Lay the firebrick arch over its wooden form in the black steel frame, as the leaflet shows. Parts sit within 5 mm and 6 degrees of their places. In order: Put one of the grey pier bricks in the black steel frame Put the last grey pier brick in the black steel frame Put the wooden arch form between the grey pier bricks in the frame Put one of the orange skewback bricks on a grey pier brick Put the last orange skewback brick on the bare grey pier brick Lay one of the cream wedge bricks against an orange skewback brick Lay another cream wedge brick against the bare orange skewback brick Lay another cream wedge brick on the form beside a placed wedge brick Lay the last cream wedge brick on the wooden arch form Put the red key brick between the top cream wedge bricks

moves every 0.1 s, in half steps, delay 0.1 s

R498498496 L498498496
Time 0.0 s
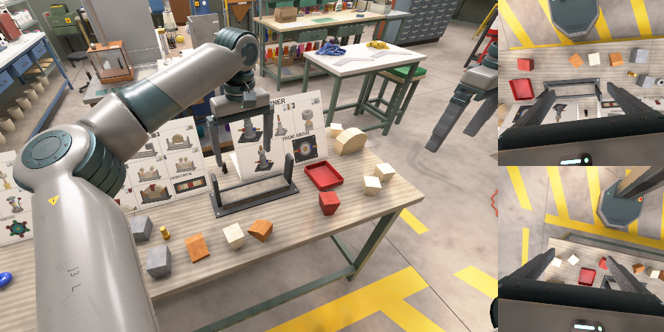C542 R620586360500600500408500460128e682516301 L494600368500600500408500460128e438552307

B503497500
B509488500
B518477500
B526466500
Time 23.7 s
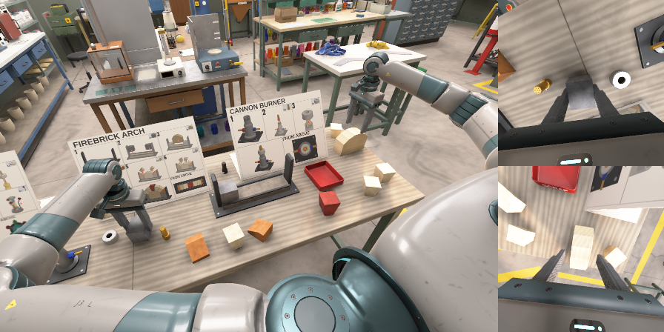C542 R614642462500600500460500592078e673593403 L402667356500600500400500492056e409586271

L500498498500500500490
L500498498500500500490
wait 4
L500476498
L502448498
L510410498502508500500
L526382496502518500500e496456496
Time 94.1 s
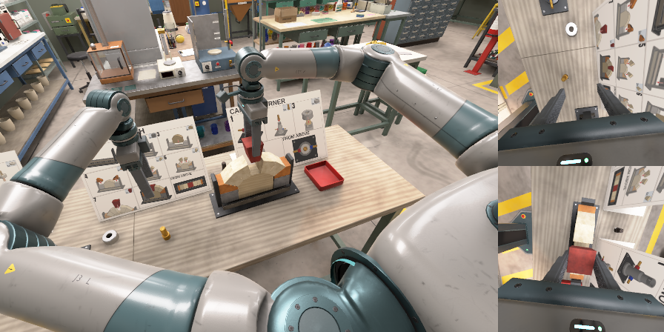C542 R500616397500600499467500594056e585557406 L420626368500600501467499594080e410575284

R504546500e492520502
R502554500e498528504
R502550498
R504540498
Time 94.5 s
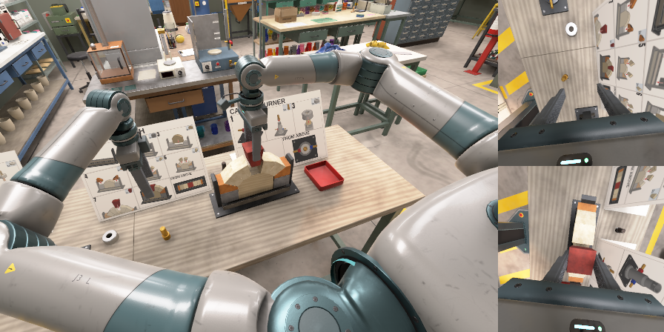C542 R500624397500600500466500594056e585561407 L420626368500600501467499595080e410575284

R504528498
R504520498
R504516498
R502514498
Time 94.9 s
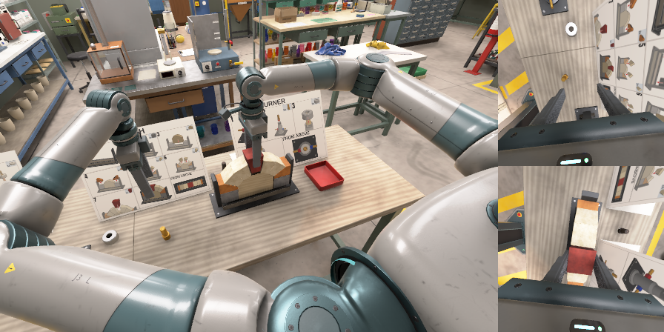C542 R500629397500600500466500594056e585563408 L420626368500600501467499595080e410575284

hold
hold
hold
R502500498500500500524
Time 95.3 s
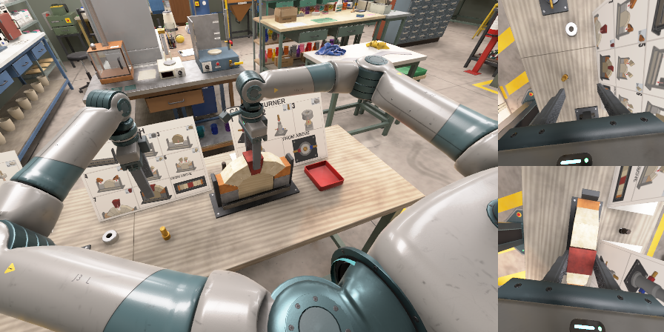C542 R500631397500600500466500594056e585565408 L420626368500600501467499595080e410575284

hold
hold
R504498500
R504494500
R504480500
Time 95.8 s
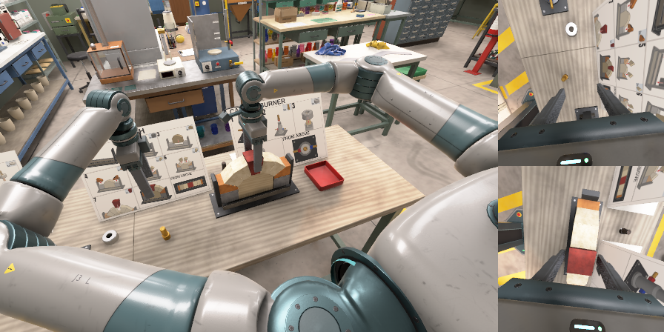C542 R500631397500600500466500594080e585565408 L420626368500600501467499594080e410575284

R502458498
R504430498
R504406494
R508400488
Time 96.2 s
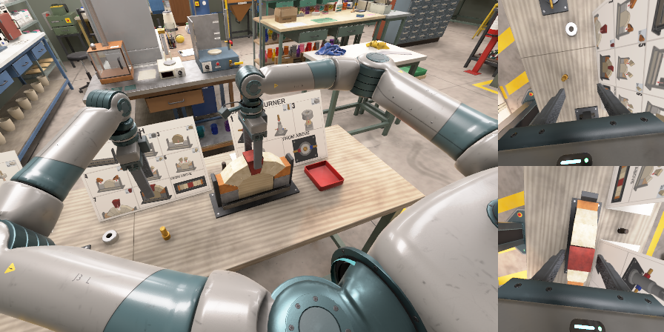C542 R500624397500600500466500594080e585560407 L420626368500600501467500595080e410575284

R510404478
R516416464
R520428448
R527442432
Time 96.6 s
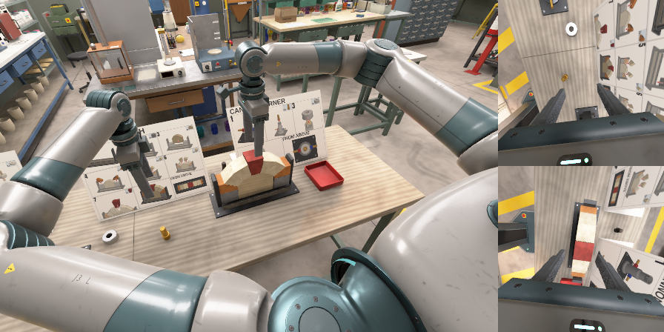C542 R501610393500600500466500594080e585551405 L420626368500600501467499594080e410575284

R529456420
R529470424
R524482434
R518490458
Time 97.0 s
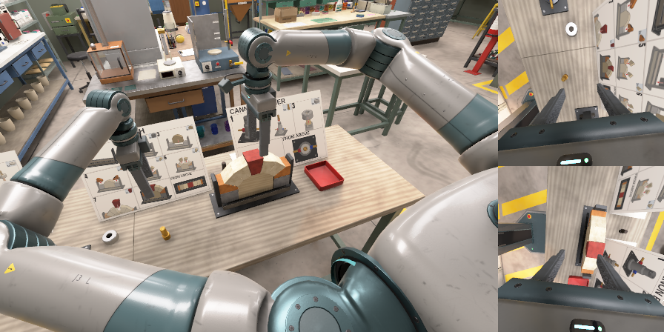C542 R505603383500600501466499594080e586548405 L420626368500600501467499595080e410575284

hold
hold
R504498496
hold
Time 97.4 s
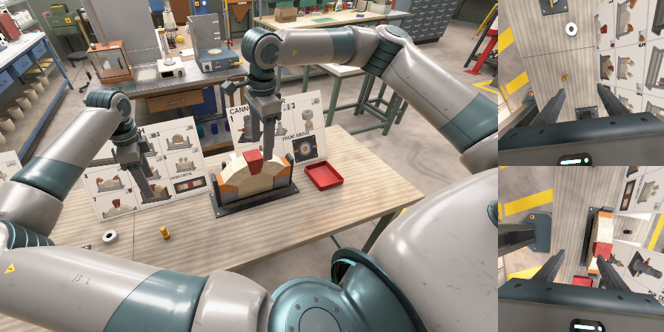C542 R506602378500600500466500594080e587546404 L420626368500600501467499595080e410575285

hold
hold
hold
R504498498
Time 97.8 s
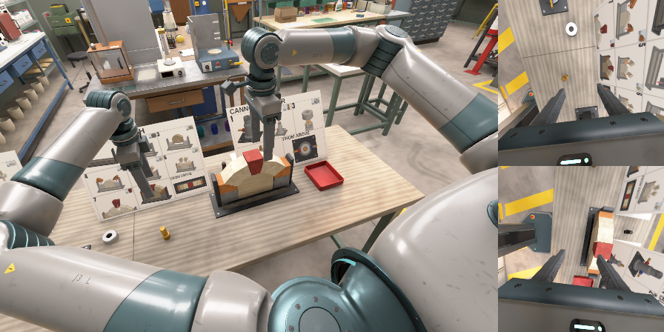C542 R506602378500600500466500594080e587546404 L420626368500600501467499595080e410575285

hold
hold
hold
hold
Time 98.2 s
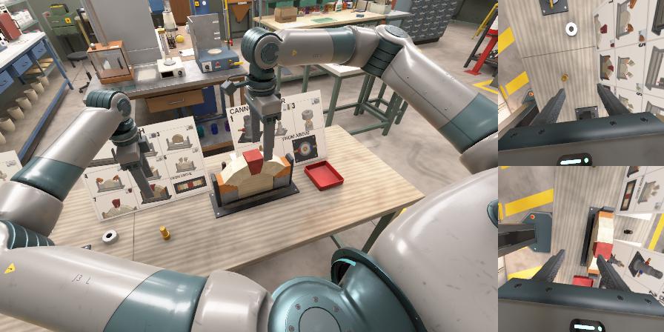C542 R506602378500600500466500594080e587547404 L420626368500600501467499595080e410575285

done
